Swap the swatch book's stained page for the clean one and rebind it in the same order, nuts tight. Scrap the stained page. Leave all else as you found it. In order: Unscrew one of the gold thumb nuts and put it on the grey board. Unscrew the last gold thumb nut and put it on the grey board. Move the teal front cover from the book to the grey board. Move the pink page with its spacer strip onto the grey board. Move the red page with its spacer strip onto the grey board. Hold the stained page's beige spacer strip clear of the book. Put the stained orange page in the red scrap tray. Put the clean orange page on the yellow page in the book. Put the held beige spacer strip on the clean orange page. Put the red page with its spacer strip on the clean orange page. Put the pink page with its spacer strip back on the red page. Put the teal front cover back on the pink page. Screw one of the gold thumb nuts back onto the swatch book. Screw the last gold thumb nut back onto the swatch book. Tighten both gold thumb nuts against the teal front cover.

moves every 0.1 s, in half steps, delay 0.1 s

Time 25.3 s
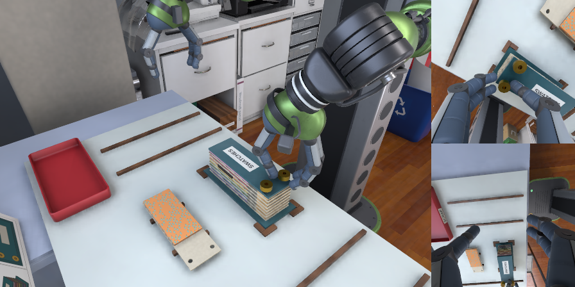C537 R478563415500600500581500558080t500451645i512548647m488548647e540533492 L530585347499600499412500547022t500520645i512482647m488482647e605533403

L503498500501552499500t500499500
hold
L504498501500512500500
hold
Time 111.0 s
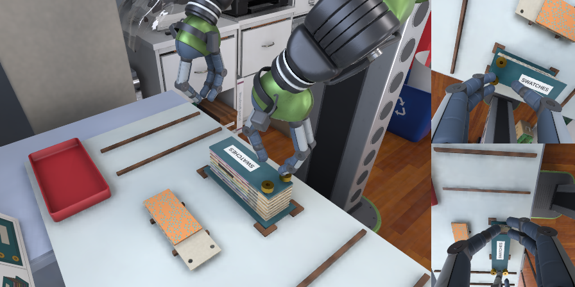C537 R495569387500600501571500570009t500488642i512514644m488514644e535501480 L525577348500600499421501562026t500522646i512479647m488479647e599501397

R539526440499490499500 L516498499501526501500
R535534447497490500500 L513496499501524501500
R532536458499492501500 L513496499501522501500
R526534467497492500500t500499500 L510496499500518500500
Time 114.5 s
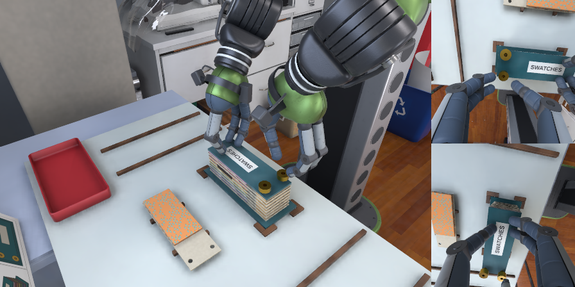C537 R507584370500600500563500578020t500481646i512518647m488517647e533497463 L530577347500600501441499581026t500522646i512479647m488479647e598501394

R500504500m500502500
hold
R499502501
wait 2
Ri500499500m500501501
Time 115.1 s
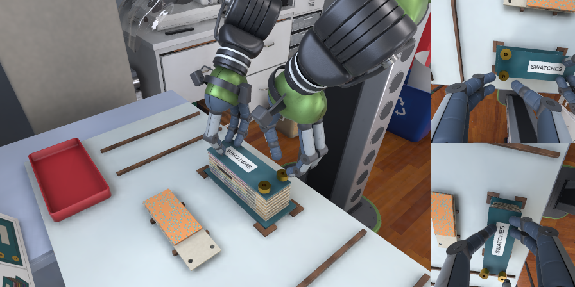C537 R506584369500600500563500578021t500481646i512519647m488518646e533497462 L530577347500600501441499581026t500522646i512479647m488479647e598501394

hold
hold
hold
Rm500499500
hold
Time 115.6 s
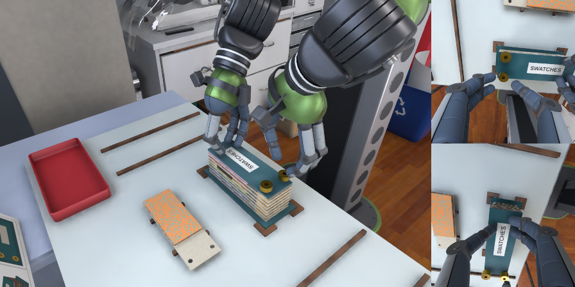C537 R506585370500600501563500578021t500481646i512518647m488519647e533497462 L530577347500600501441499581026t500522646i512479647m488479647e598501394

R501498501
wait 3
R503498500
R506498497500502500500
R509498494500504500500
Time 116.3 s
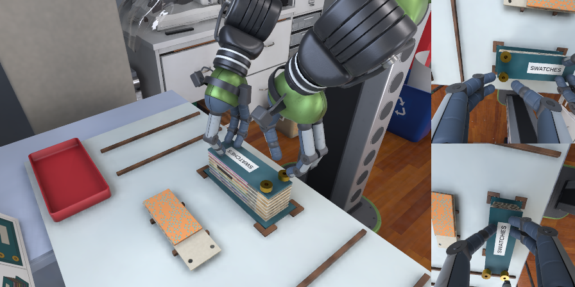C537 R506584369500600500563500578020t500481646i512518647m488518647e533497462 L530577347500600501441499581026t500522646i512479647m488479647e598501394

R510498493500506500500
R509496492499508501500
R510496493499508501500
R510498493500506500500
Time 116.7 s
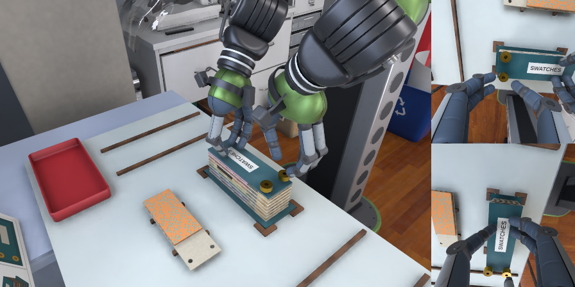C537 R508584368500600500566500575020t500481646i512518647m488518647e533497460 L530577347500600501441499581026t500522646i512479647m488479647e598501394

R510500493499506499500
R510500493
R509502494500504500500
R506506497
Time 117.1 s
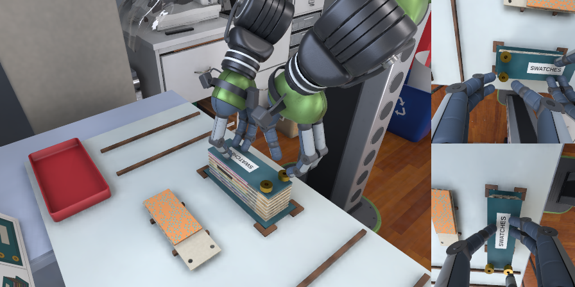C537 R510584366500600499569500573020t500481646i512518647m488518647e534496459 L530577347500600501441499581026t500522646i512479647m488479647e598501394

R504510499
R501512501
R503516503
R501498501
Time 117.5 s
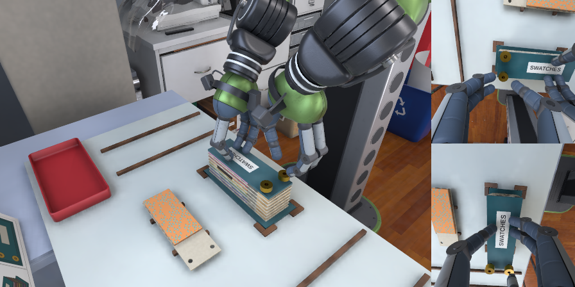C537 R510585365500600500569500572020t500481645i512518646m488518647e534495457 L530577347500600501441499581026t500522646i512479647m488479647e598501394

R500498503i500501500
hold
hold
hold
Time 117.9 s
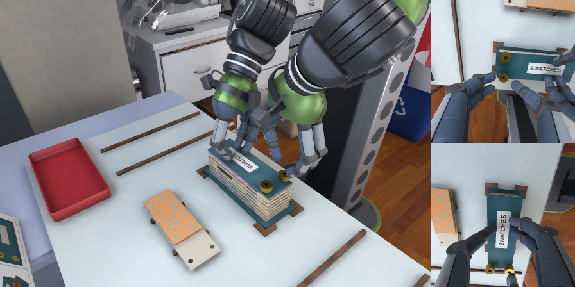C537 R510585365500600500569500572020t500481645i512518646m488518647e534495457 L530577347500600501441499581026t500522646i512479647m488479647e598501394

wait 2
Ri500499500m500500499
hold
R503502503
R503504503
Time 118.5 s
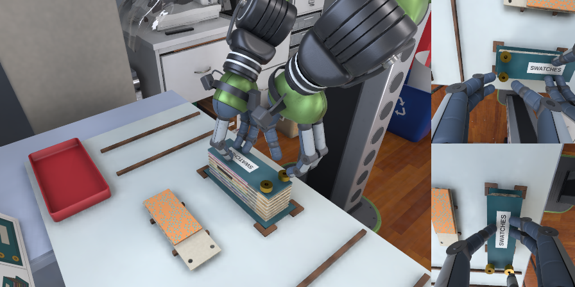C537 R510585365500600500569500572020t500481645i512518646m488518646e534495457 L530577347500600501441499581026t500522646i512479647m488479647e598501394

R501506504m500500501
hold
R501506504
Ri500501500
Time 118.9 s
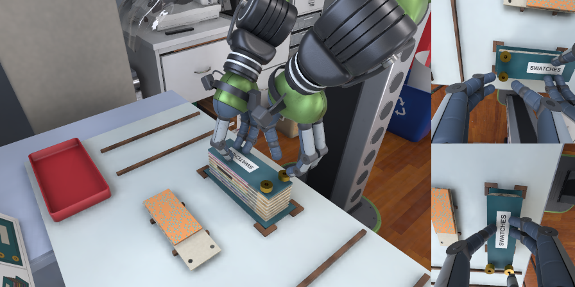C537 R510585365500600500569500572020t500481645i512518646m488518646e534495457 L530577347500600501441499581026t500522646i512479647m488479647e598501394

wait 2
L501500501500506500500t500499500
Rm500501500 L501504501500512500500
L501506501500522500500
L500510503500528500500
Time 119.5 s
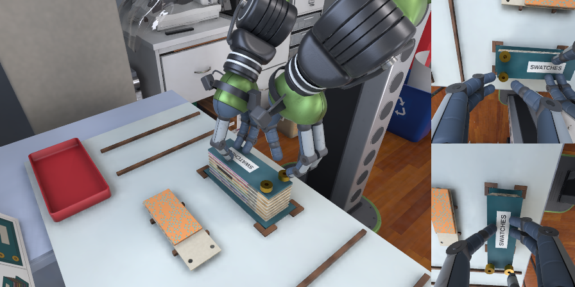C537 R510585365500600500569500572020t500481645i512518646m488518646e534495457 L530577347500600501445499583025t500522646i512479647m488479647e597501394

Rt500500501 L499512501500536500500
Ri500500501 L500514503500540500500
Rm500500501 L500514500500542500500
L501514501500544500500
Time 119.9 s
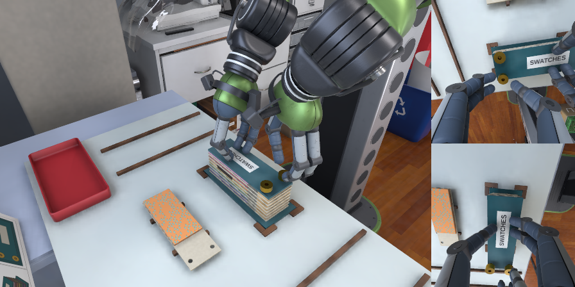C537 R510585365500600500569501572020t500481646i512519647m488518646e534495457 L530580347500600501465499594025t500521646i512479647m488479647e594500391

Ri500499500 L501514501500544500500
R501508504t500499500 L500514503500542500500
L500514503500534500500
L499512501500524500500
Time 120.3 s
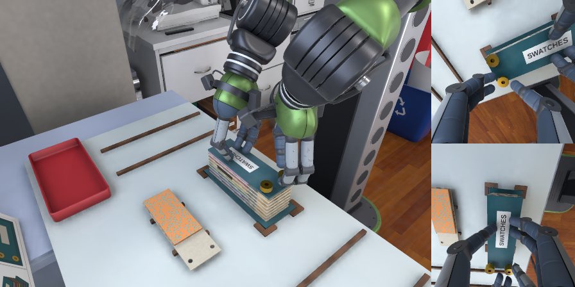C537 R510585365500600500569500572020t500481646i512518647m488518647e534495457 L530583347500600501490499600025t500521646i512479647m488479647e591500388

L500510500
hold
hold
Rm500501500 L501500501
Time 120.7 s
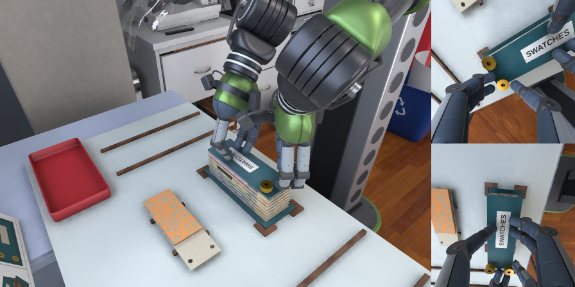C537 R510585365500600500569500572020t500481645i512518647m488518647e534495457 L530584347500600501498499600025t500521646i512479647m488479647e589499386

hold
hold
L499502501
L497504500
Rt500499501
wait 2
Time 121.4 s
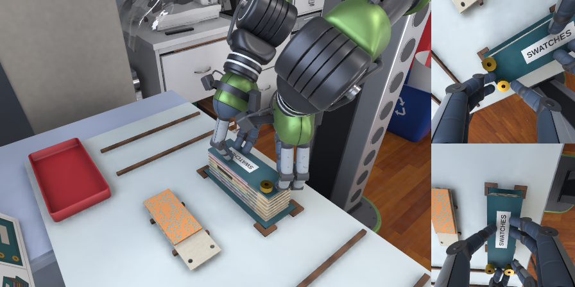C537 R510585365500600500569500572020t500481645i512518646m488518646e534495457 L530585347500600501498499600025t500521646i512480646m488479647e588499386

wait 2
Lt500494500i500504501m500506500
hold
Lt500499499i500505500m500506499
Rt500499500 Li500506500m500506500
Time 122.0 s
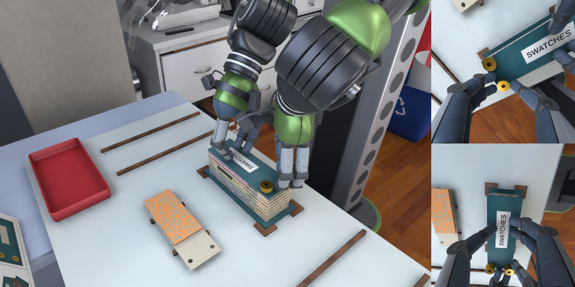C537 R510585365500600500569501572020t500481646i512518646m488518646e534495457 L530585347500600501498499600021t500520647i512480647m488484647e588499386

Li500507500m500506500
Li500506500
Rm500500501 Li500506499m500506499
Li500506499m500501499
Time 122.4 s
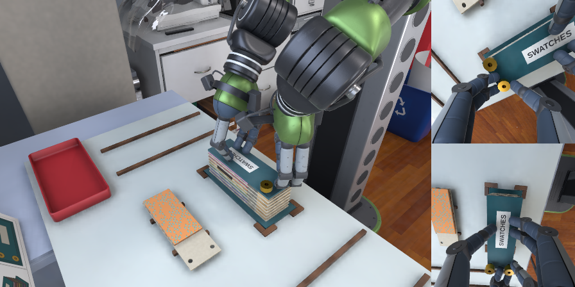C537 R510585365500600500569500572020t500481645i512518646m488518646e534495457 L530585347500600501498499600016t500520645i512486647m488489647e588499386

Li500506499
Li500505500
Lt500495499i500503499m500505499
Lt500490497i500507497m500509497
Lt500486494i500510495m500513495
Ri500501501 Li500510495
Rm500501501 Lt500487495i500511495m500513495
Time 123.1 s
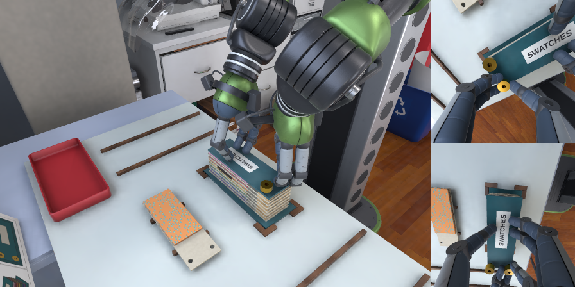C537 R510585365500600500569500572020t500481645i512518647m488518647e534495457 L530585347500600501498499600010t500517644i512492646m488490646e588499386

L501498504
L501496504
Rt500499501
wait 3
Rm500501500
hold
Ri500501500
hold
hold
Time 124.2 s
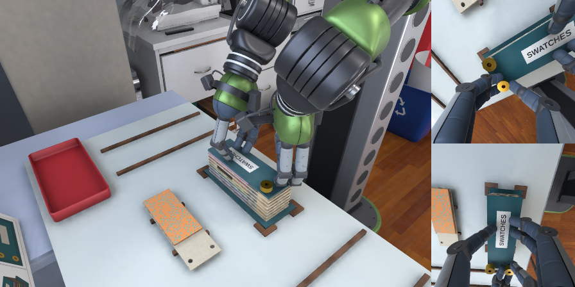C537 R510585365500600500569500572020t500481646i512518647m488518647e534495457 L530585347500600501498499600009t500517644i512491646m488490647e588499386

L501498504500486500500
L501498504500472500500
L503498503500460500500t500488496m500514494
L503498503500456500500
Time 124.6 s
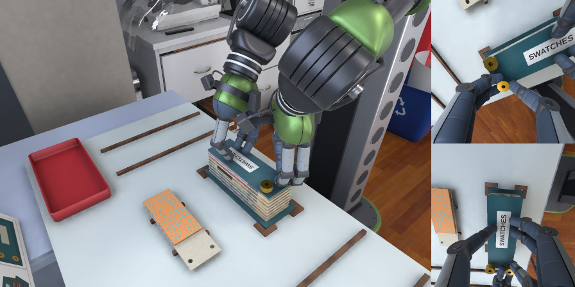C537 R510585365500600500569500572020t500481646i512518647m488519647e534495457 L530585347500600500488500599009t500517644i512492646m488490647e589499387

Rt500498500 L501498504500456500500
L501498504500456500500
L501498504501458501500
Rt500498501m500500501 L500498503501458501500
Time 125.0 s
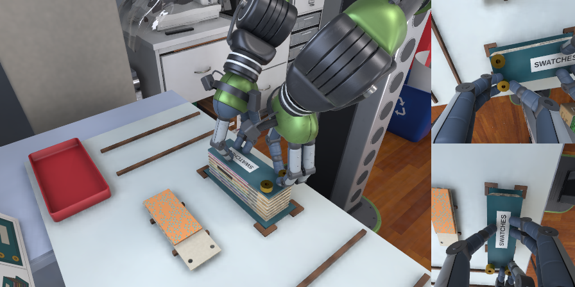C537 R510585365500600500569500572020t500481645i512518646m488518646e534495457 L530585347500600500463500593009t500517644i512491646m488490646e593500389

L500498503500458500500
L501498504500456500500
L500498503500456500500
L500498503500458500500
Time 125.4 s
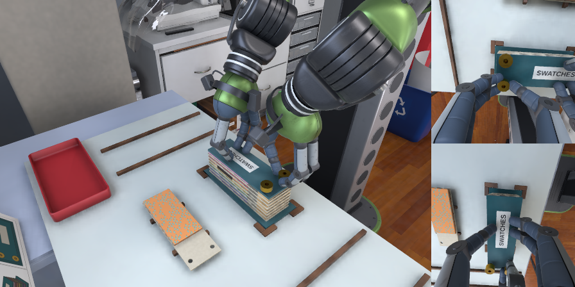C537 R510585365500600500569500572020t500481645i512518646m488518647e534495457 L530585347500600501440500580009t500517645i512491646m488490646e596501392

L500498503500472500500
hold
hold
Ri500501501
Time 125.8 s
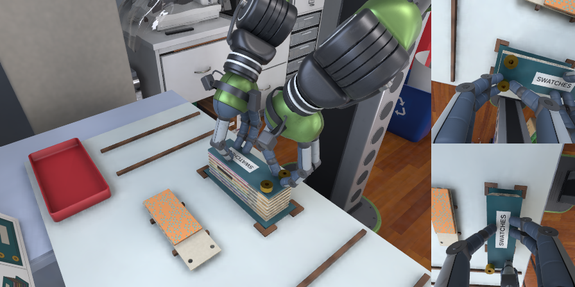C537 R510585365500600500569500572020t500481645i512518646m488518647e534495457 L530585347500600501428500570009t500517645i512492646m488490646e598501394

Rm500501501
hold
L500498503500492500500
L500498503500464500500
L500496503499430501500
L500496503499406501500
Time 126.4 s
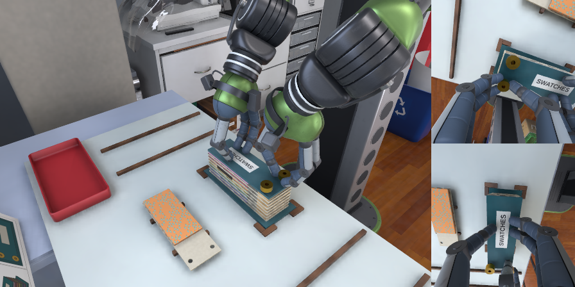C537 R510585365500600500569500572020t500481645i512518647m488518647e534495457 L530585347500600501420500561009t500517645i512492646m488490646e599501395

L500496503499398501500
L500496503499396501500
L499496504500402503500
L497496503500430503500
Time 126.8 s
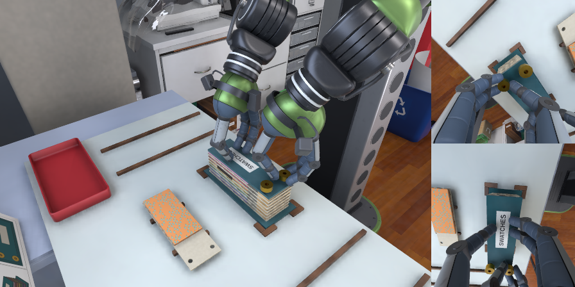C537 R510585365500600500569500572020t500481646i512518647m488518647e534495457 L530585347501600501400501504009t500517645i512492646m488491646e606501402

Rm500502500
L497496503499488501500
Ri500502500
hold
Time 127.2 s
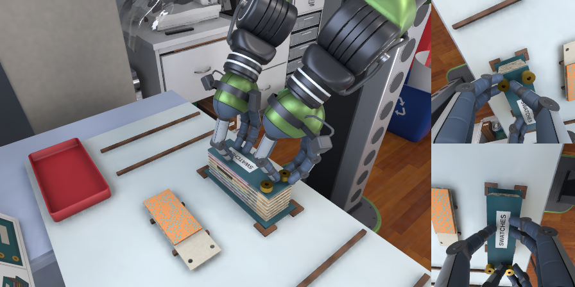C537 R510585365500600500569500572020t500481645i512518647m488518646e534495457 L530585347500600501402500481009t500517645i512492646m488491646e608501405

Rt500499501 L500498503500500500500
hold
Rm500501501 Li500510496m500514494
Rt500498501i500501501
L500498503
hold
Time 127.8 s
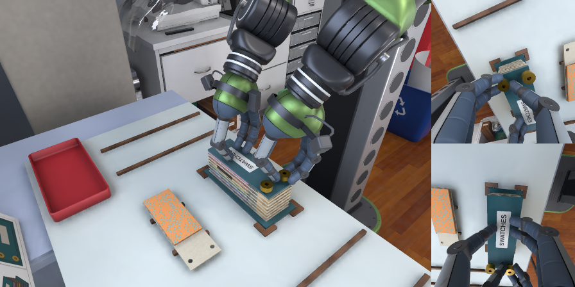C537 R510585365500600500569501572020t500481646i512519646m488519646e534495457 L530585347500600501402500481009t500517645i512492646m488491646e609501405

hold
Ri500501501
Rm500500501 Lt500489496i500509496m500513494
Lt500494498i500504498m500506497
Rt500498500 Lt500501500i500499500m500499500
Ri500501500 Lt500502500i500498500m500498500
Rt500498500 Lt500503500i500497500m500498500
Ri500501500m500501500 Lt500503500i500497500m500497500
Lt500504500i500491500m500491500
Lt500502500i500490500m500492500
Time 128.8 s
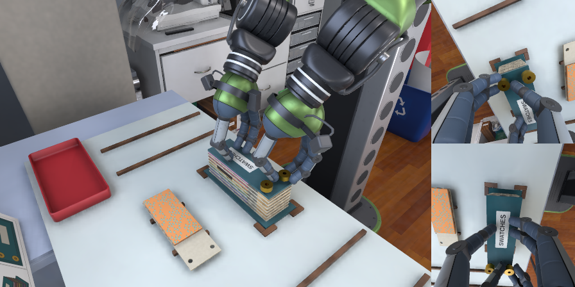C537 R510585365500600500569500572020t500480645i512518647m488518647e534495457 L530585348500600501402500481016t500521645i512488646m488488647e609501405

Lt500499500
L500500500500524500500i500497500
Rt500499501 L500498500499562501500
Ri500501501 L497498500499594501500t500499501i500501500
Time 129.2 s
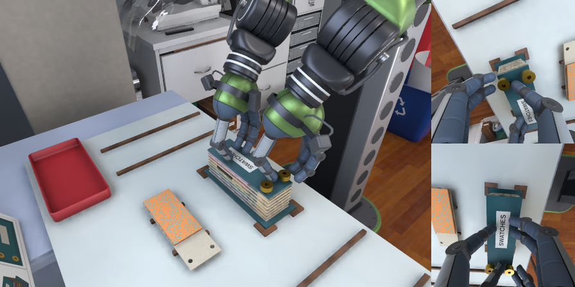C537 R510585365500600500569500572021t500480645i512518646m488518646e534495457 L530585348500600501401500484025t500522645i512479646m488480647e608501405

L497496500499608501500
Rm500501501 L497498500500612500500
Rt500499501 L500498500503614500500
Ri500501501 L500498500503614500500
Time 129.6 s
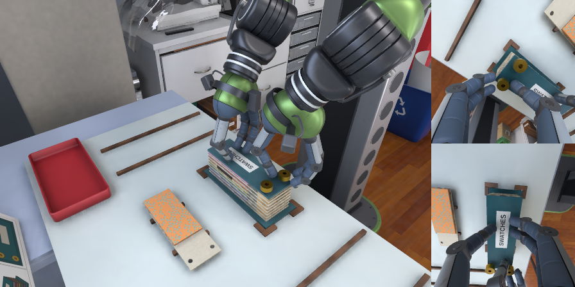C537 R510585365500600500569500572021t500481646i512518646m488518646e534495457 L530585348500600500410500544024t500521646i512480646m488480647e602501399

L501498501501614499500
Rt500499500 L500498500500612500500
L500498500501612499500
L501498501501588499500
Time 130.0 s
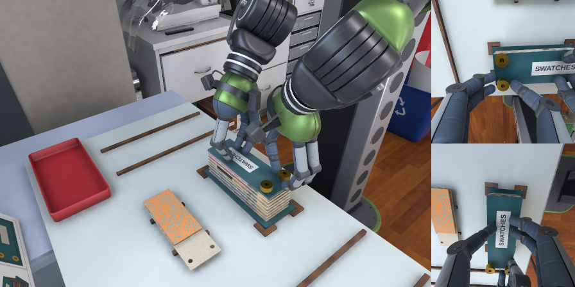C537 R510585365500600500569500572020t500481646i512518647m488518647e534495457 L530585348499600500460500592024t500521646i512480646m488480647e594500390

L500498503501552499500
hold
hold
hold
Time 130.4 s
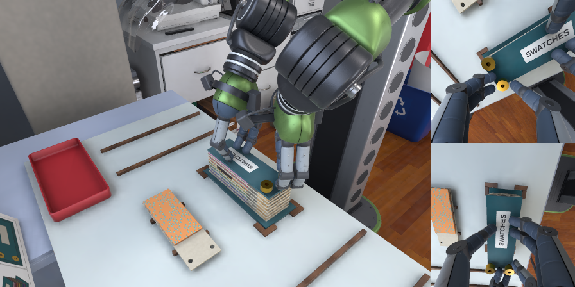C537 R510585365500600500569500572020t500480646i512518647m488518647e534495457 L530585348500600501498499600024t500521646i512480646m488480647e589499386

Rt500500501
Rt500501500 Lt500494500i500504500m500505500
Rm500502500
Lt500494500i500504500m500505500
Lt500499499i500504500m500505500
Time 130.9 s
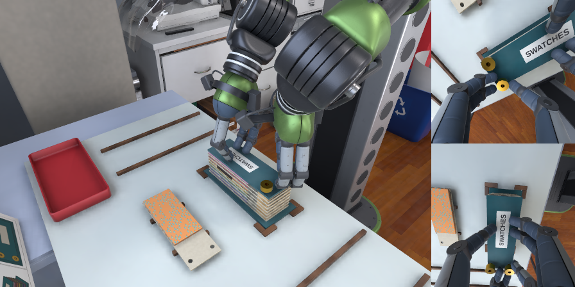C537 R510585365500600500569500572020t500481646i512518647m488518647e534495457 L530585348500600501498499600017t500517646i512482646m488483647e588499386

Lt500500499i500504500m500505500
Rm500501501 Li500504500m500505500
Li500504500m500501500
Li500505500
Ri500501500m500500501 L501500501500490500500i500501500m500502499
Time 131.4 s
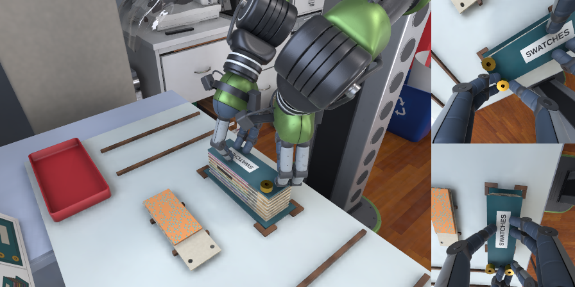C537 R510585365500600500569500572021t500481646i512518647m488519647e534495457 L530585348500600501498499600013t500517646i512488647m488487647e588499386

L501500501500458500500t500495498i500502499m500505498
L501500501499422499500t500492497i500504498m500507497
L501498501500396500500m500507498
L501496501500388500500
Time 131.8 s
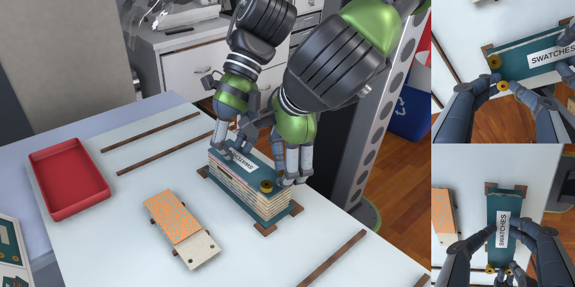C537 R510585365500600500569500572021t500481646i512518647m488519647e534495457 L530585347500600501469500595011t500517645i512489646m488489646e591500388

L501496501499386501500t500492497i500504498
L500498503499386501500t500491497i500505498m500507498
L500498503499386501500m500507497
L501496501499388501500
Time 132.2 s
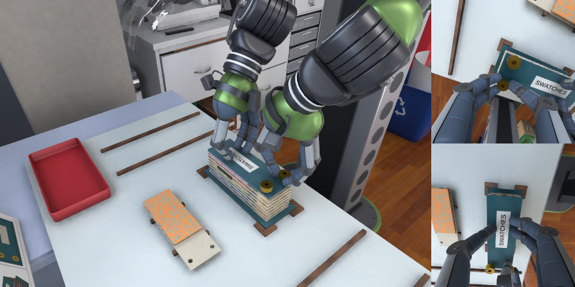C537 R510585365500600500569500572021t500481646i512518647m488519647e534495457 L530585347500600501415500553010t500516645i512489646m488489647e600501396

L501498501499388501500t500491497i500506498m500507497
L501498501499396501500i500507497
Rm500499500 L500496503499430501500
L500496503499466501500
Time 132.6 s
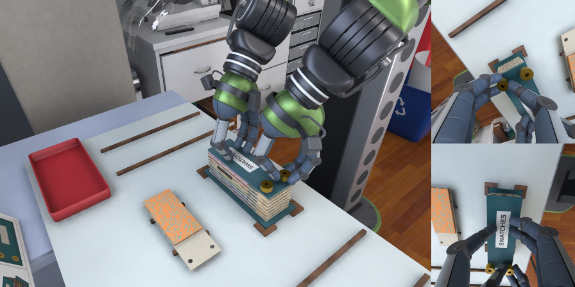C537 R510585365500600500569500572021t500481646i512518647m488518647e534495457 L530585347500600501401500489007t500515645i512490646m488491646e607501404

L500498503499490501500
hold
Ri500500501
Lt500495498i500504498m500504499
Rt500499500 Lt500496499i500503499m500503499
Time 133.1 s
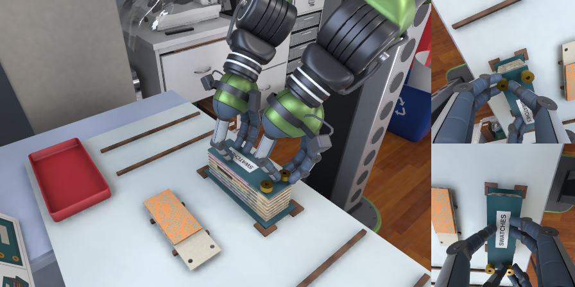C537 R510585365500600500569500572020t500481646i512518647m488518647e534495457 L530585347499600500402499481008t500515645i512489646m488490646e609501405

Lt500499500i500501500m500501500
Lt500501500i500499500m500499500
Lt500502500i500498500m500498500
Rt500501500 L501498501t500503500i500497500m500497500
Lt500504500i500495500m500495500
Lt500505500i500493500m500492500
Lt500502500
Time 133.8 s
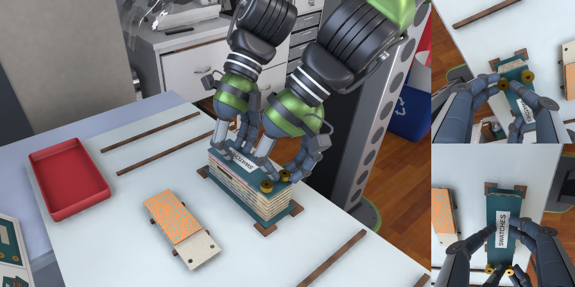C537 R510585365500600500569500572020t500480645i512518647m488518647e534495457 L530584347499600500402499481015t500519645i512485646m488487647e609501405

Li500497500
hold
L501500501500508500500
L501500501500542500500
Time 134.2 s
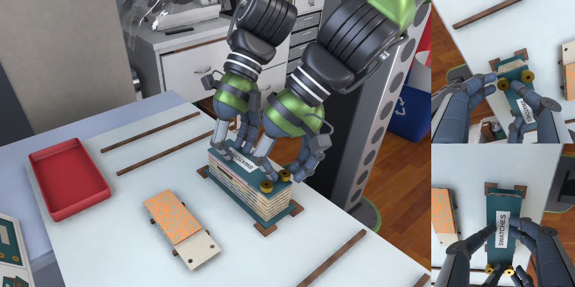C537 R510585365500600500569500572020t500480645i512518647m488518647e534495457 L530584347499600500402499481023t500521645i512480646m488481647e609501405

L500500500500578500500
L497498500500604500500
Ri500501501 L497498500501612501500
L499498501501614501500
